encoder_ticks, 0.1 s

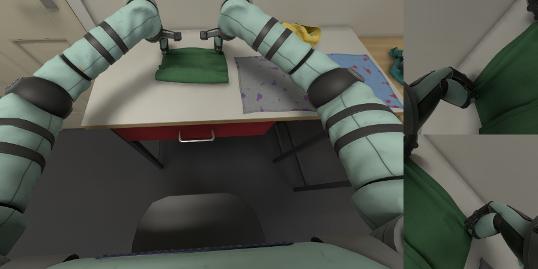R joints 81 34 -49 73 66 -89 76, 701 -99 862, 3 0 -100, 100 0 3, 0, tips 12 40 102, 18 45 105, 2 44 104. L joints 81 34 -49 72 66 -89 76, 701 97 860, 2 0 -100, -100 0 -2, 6, tips 14 -35 101, 18 -50 103, 3 -55 103. Torso joints 155. Base. Head -3 52. Camera 190 -4 1243, 41 -4 -91, -6 -100 1
2972,2436,1491,2875,2803,1033,2910,0,12,40,102,18,45,105,2,44,104,2975,2432,1486,2870,2805,1032,2914,6,14,-35,101,18,-50,103,3,-55,103,155,0,0,2048,2010,2636

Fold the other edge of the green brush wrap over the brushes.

2971,2434,1489,2871,2802,1035,2907,0,18,65,86,16,23,93,4,35,99,2972,2434,1486,2876,2805,1029,2918,15,13,-26,103,18,-55,105,3,-57,105,155,0,0,2048,2010,2636
